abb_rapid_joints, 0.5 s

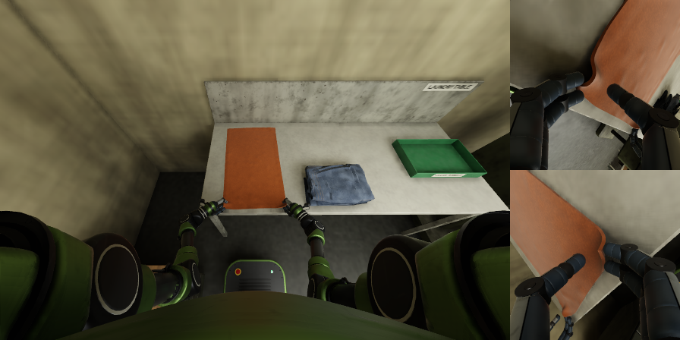R joints 17 -10 64 109 -52 51, 474 -182 36, 57 35 -74, -63 -40 -67, 20, tips 0 -20 146, 12 18 147, -12 18 147. L joints 23 -3 58 96 -68 55, 475 187 37, 47 -47 -74, 52 -53 67, 26, tips 0 23 146, 12 -21 147, -12 -20 147. Torso joints 838. Base. Head 0 57. Camera 102 0 1010, 54 0 -84, 0 -100 0
T_ROB_R: MoveAbsJ [17.1,-9.6,64.4,109.1,-52.5,51.2], vmax, fine, tool0;
T_ROB_R: g_MoveTo 20.4;
T_ROB_R: Set_thumb [0.0,-19.8,146.0];
T_ROB_R: Set_index [11.5,17.8,146.5];
T_ROB_R: Set_middle [-11.5,17.6,146.8];
T_ROB_L: MoveAbsJ [23.4,-3.4,58.4,95.6,-67.9,55.2], vmax, fine, tool0;
T_ROB_L: g_MoveTo 25.9;
T_ROB_L: Set_thumb [0.0,22.7,145.8];
T_ROB_L: Set_index [11.5,-20.9,146.6];
T_ROB_L: Set_middle [-11.5,-19.8,146.6];
Set_torso [837.8];
Set_base [0.0,0.0,0.0];
Set_head [0.0,57.4];

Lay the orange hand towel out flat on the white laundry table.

T_ROB_R: MoveAbsJ [16.7,-9.7,64.9,109.0,-52.0,51.7], vmax, fine, tool0;
T_ROB_R: g_MoveTo 34.9;
T_ROB_R: Set_thumb [0.0,-26.9,145.8];
T_ROB_R: Set_index [11.5,25.4,146.4];
T_ROB_R: Set_middle [-11.5,25.8,146.7];
T_ROB_L: MoveAbsJ [22.8,-3.3,58.6,95.9,-67.5,55.4], vmax, fine, tool0;
T_ROB_L: g_MoveTo 34.0;
T_ROB_L: Set_thumb [0.0,26.1,145.6];
T_ROB_L: Set_index [11.5,-25.0,146.4];
T_ROB_L: Set_middle [-11.5,-24.6,146.5];
Set_base [-0.1,0.0,0.0];
Set_head [0.1,57.3];
